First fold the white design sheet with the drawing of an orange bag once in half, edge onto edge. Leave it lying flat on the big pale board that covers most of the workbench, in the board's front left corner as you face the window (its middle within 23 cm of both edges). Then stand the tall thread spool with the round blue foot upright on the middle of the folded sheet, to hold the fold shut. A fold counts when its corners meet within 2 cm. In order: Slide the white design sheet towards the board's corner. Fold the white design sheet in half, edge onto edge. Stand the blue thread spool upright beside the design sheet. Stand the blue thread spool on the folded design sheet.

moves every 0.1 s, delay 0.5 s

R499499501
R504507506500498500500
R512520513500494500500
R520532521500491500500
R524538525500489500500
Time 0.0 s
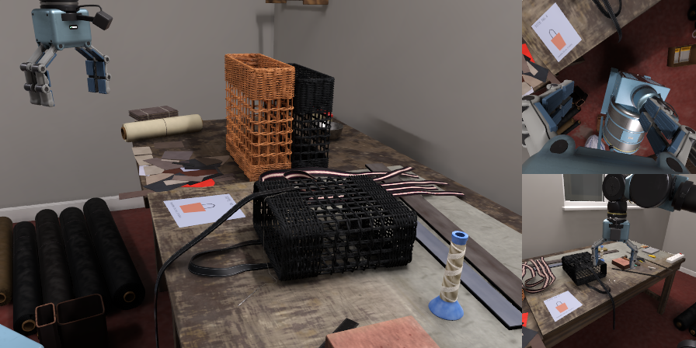C522 R415552457500600500456500410120

R526540527500488500500
R527541527500487499500
R528541528500487499500
R528541528500487499500
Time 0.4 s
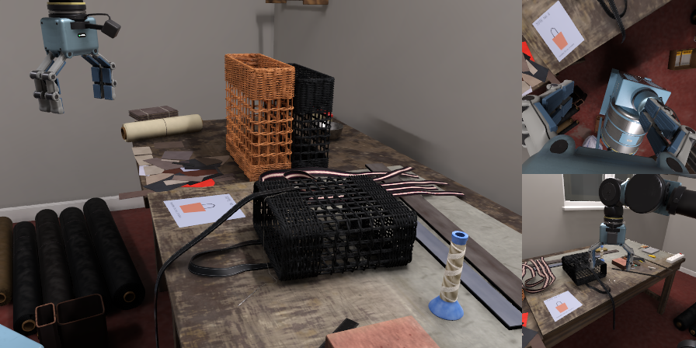C522 R420559462499600500462500407120

R529539529500486500500
R529537529500484500500
R531535530500482500500
R531533531501481499500
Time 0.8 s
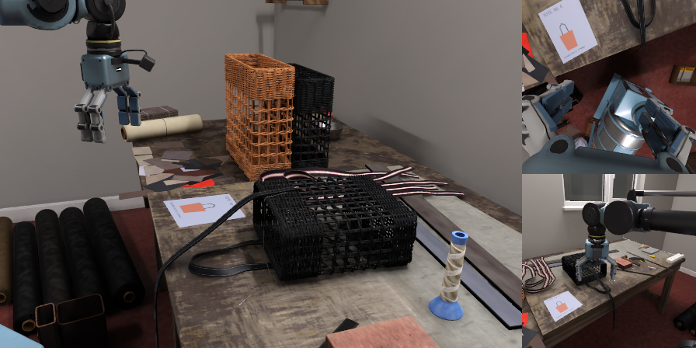C522 R430574471500600500477500403120

R530531530501482499500
R528528527500483499500
R524523524500485500500
R519518520500488500500
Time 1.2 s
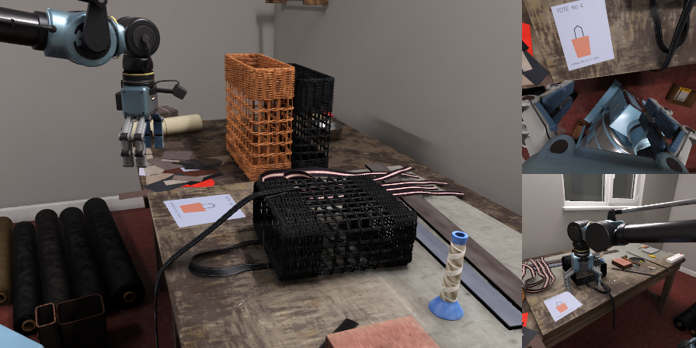C522 R442590483499600500499499400120

R514514515500491499500
R510510511500493499500
R506505507501496500500
R502502504501498500500
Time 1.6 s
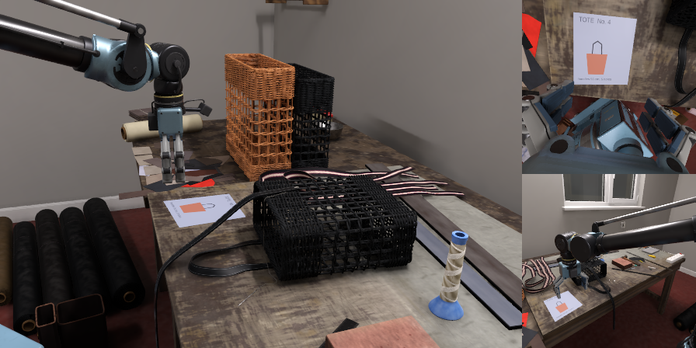C522 R455604495500600500527500404120

hold
hold
hold
hold
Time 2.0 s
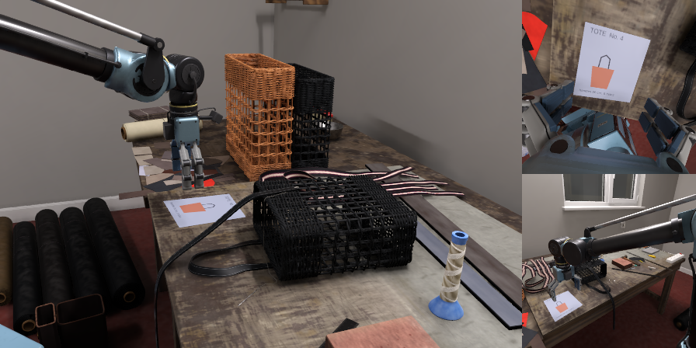C522 R460609500500600500537500407120

hold
R498498501
hold
hold
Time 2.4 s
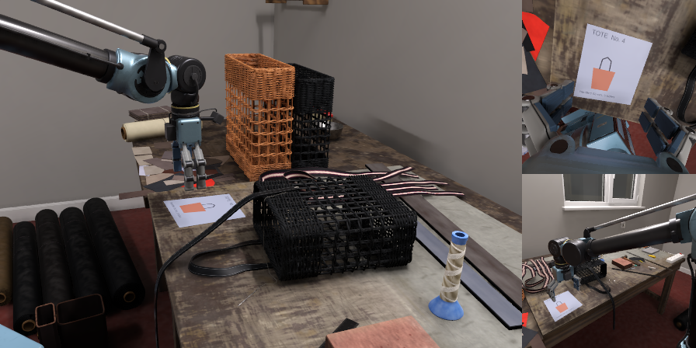C522 R460609500500600500537500407120

hold
R506511504
R513524508
R518533510
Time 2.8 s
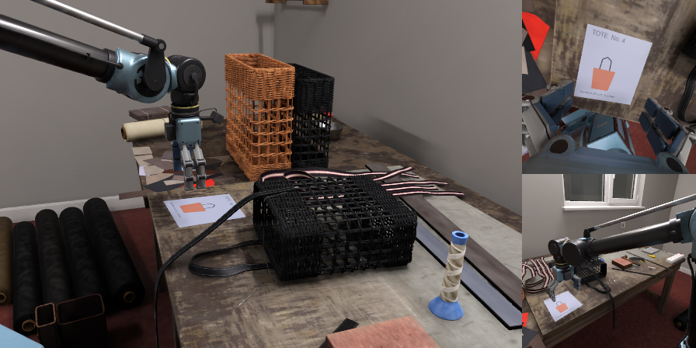C522 R460609500500600500537500407120

R516532509
R512530507
R506526504
R502520502
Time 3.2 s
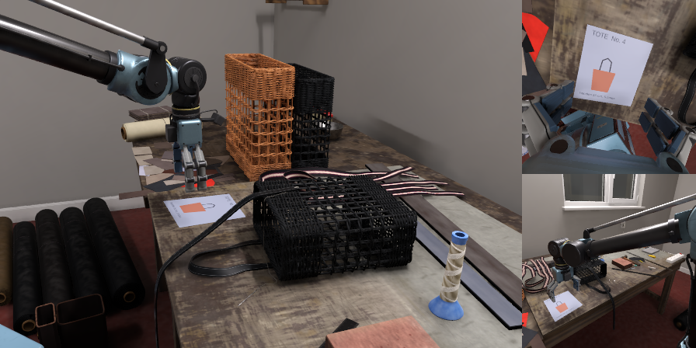C522 R461612501500600500537500407120

R500515501
R499509501
R499506500
R499503500
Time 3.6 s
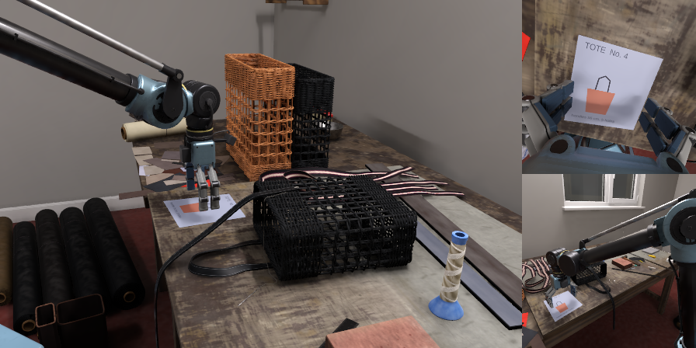C522 R467625505500600500537500407120

hold
hold
R499500501500500500490
R499498501
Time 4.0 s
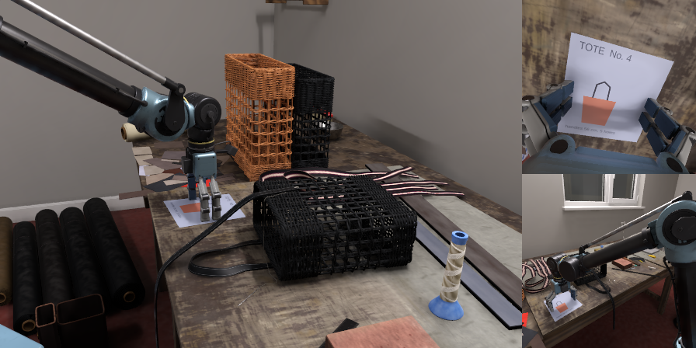C522 R468630505500600500537500407120

R499498500
hold
hold
hold
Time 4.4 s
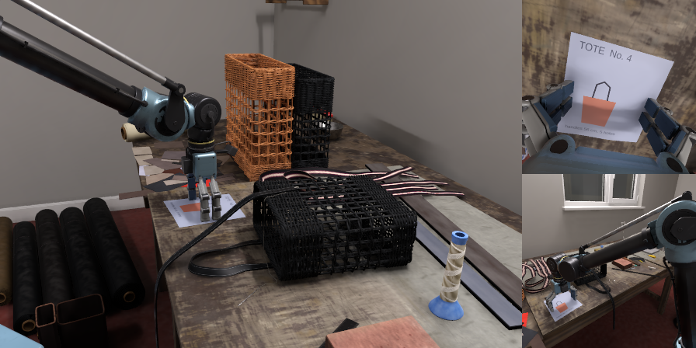C522 R468630505500600500537500407119

hold
R499499500500501500490
R499497500500501500490
R499498501500500500490
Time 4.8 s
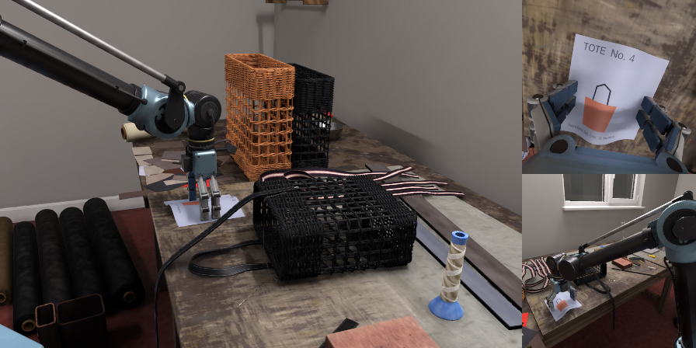C522 R468629505500600500537500407111

hold
R500501501500500500497
hold
R499502500
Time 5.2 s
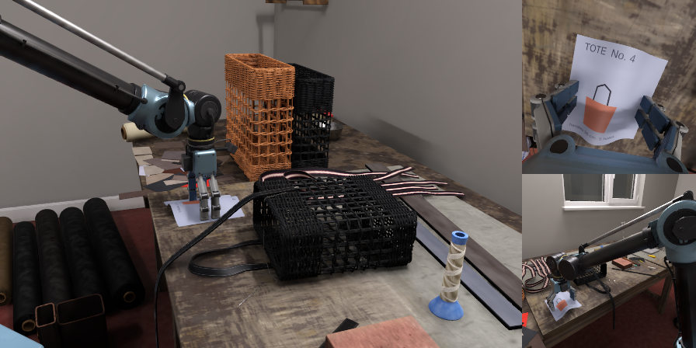C522 R468628505500600500537500407104

hold
hold
R499499500500500500490
R499497500500500500490
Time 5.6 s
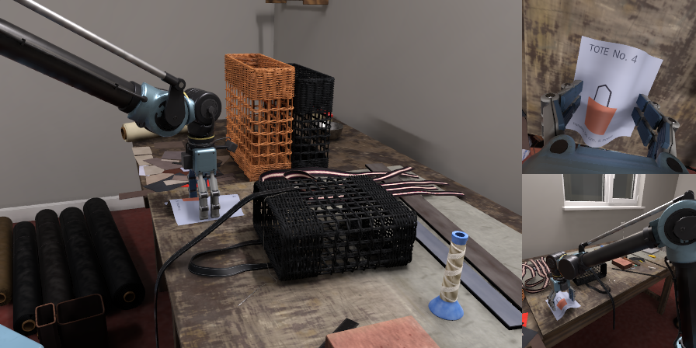C522 R468628505500600500537500407098

R499499500500500500490
R499500501500500500490
hold
R499502501500500499497
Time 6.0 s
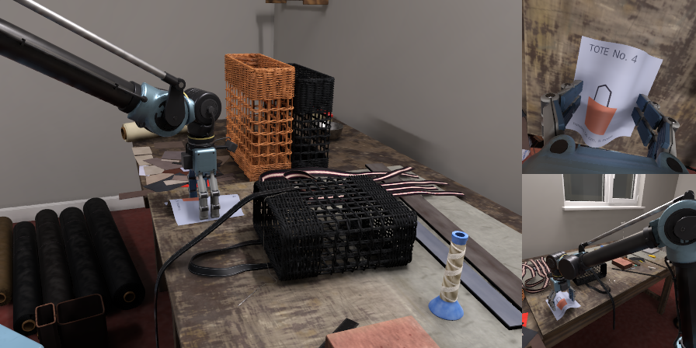C522 R468627505500600500537500407090

hold
R500502500500500500500
R500502500500500500490
R499501501500500500490
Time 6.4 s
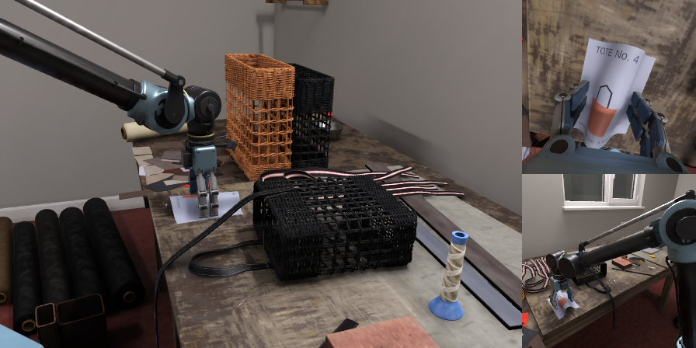C522 R468626505500600500537500407079

R499501501500500500490
R499500501500500500490
R499501500500500499495
R499499500
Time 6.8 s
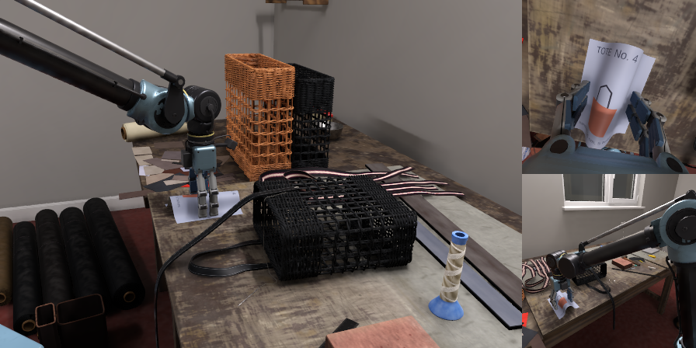C522 R468626505500600500537500407074

R499497500500500500500
R499494501
R499493501
R499493501
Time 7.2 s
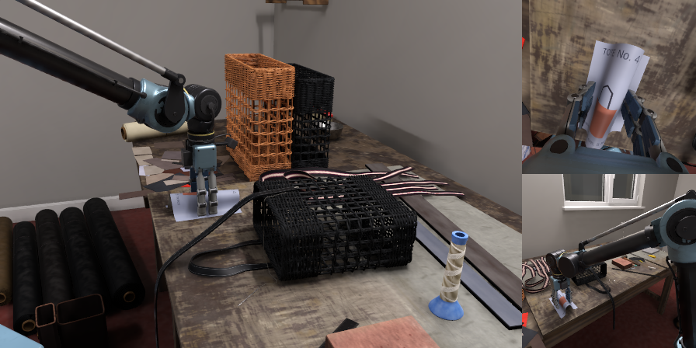C522 R468625505500600500537500407055

R500494500
R499495500
hold
R499499501
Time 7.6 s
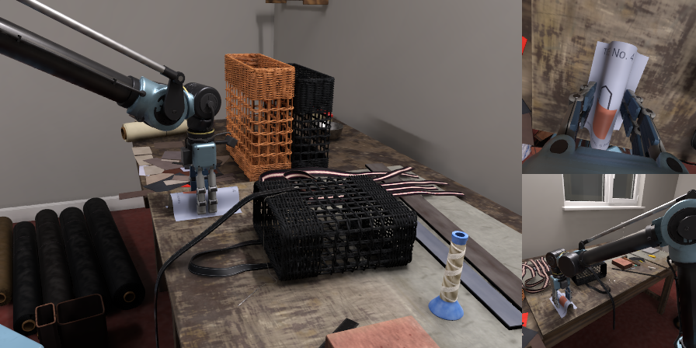C522 R468624505500600500537500407054

hold
R499499501500500500490
R499498500500500500490
R499496500500500500490
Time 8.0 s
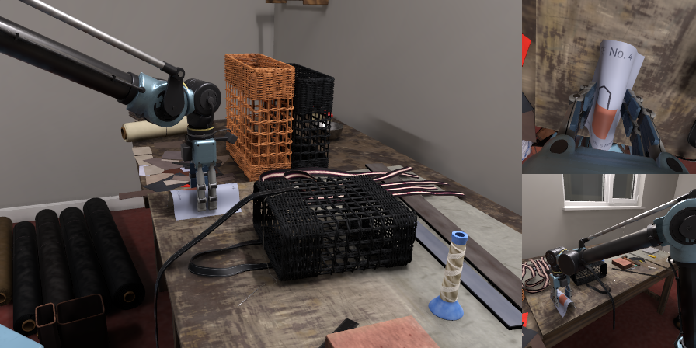C522 R468622505500600500537500407054

R499496500500500500496
hold
hold
R499499501500500500490
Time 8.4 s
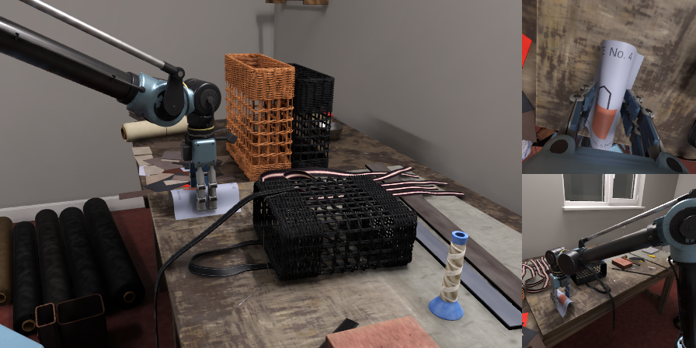C522 R468622505500600500537500407047

R499499501500500500490
R499499501500500500494
hold
hold
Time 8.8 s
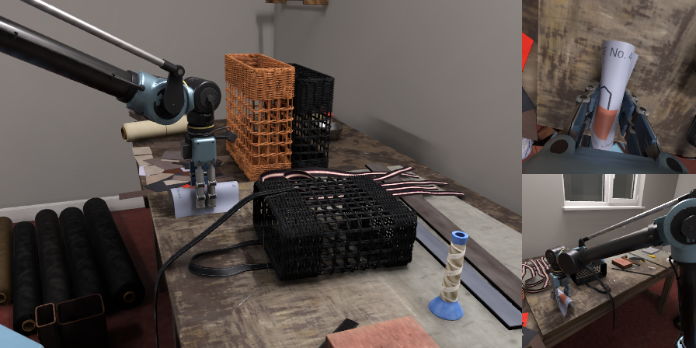C522 R468621505500600500537500407040

hold
hold
hold
hold
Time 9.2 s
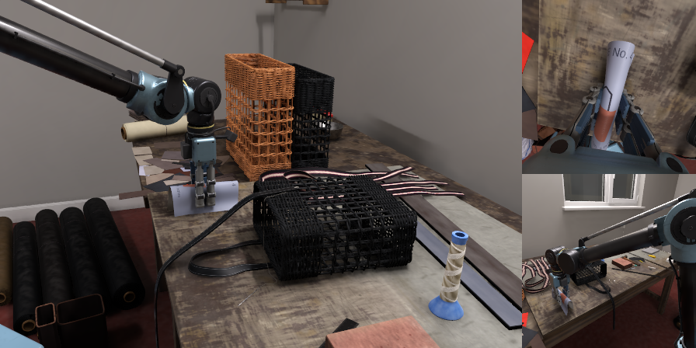C522 R468621505500600500537500407024

hold
hold
hold
hold
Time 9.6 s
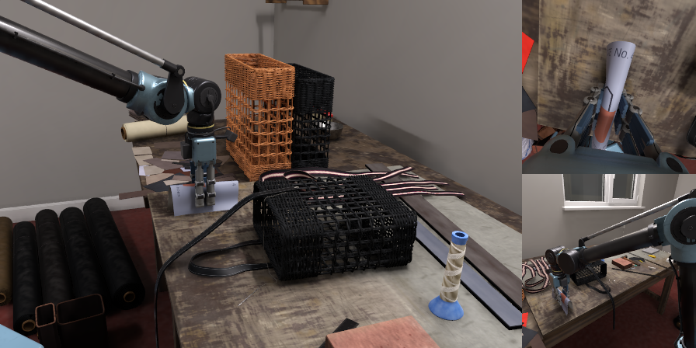C522 R468621505500600500537500407024

hold
hold
hold
hold
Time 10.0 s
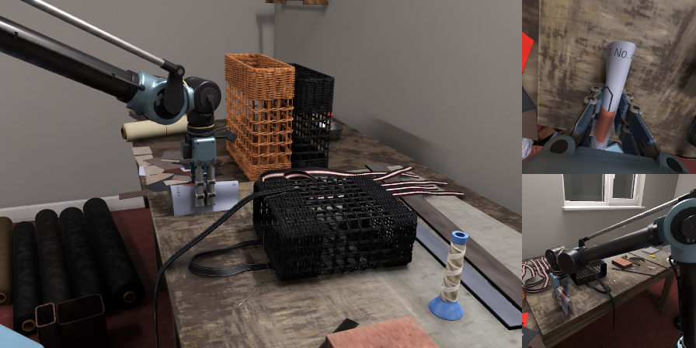C522 R468621505500600500537500407024

hold
hold
hold
hold
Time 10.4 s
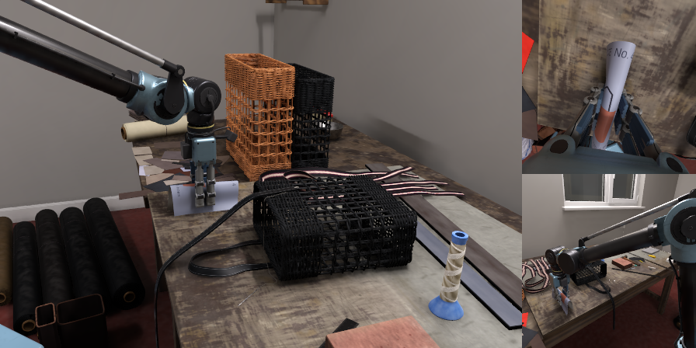C522 R468621505500600500537500407024

hold
hold
hold
hold
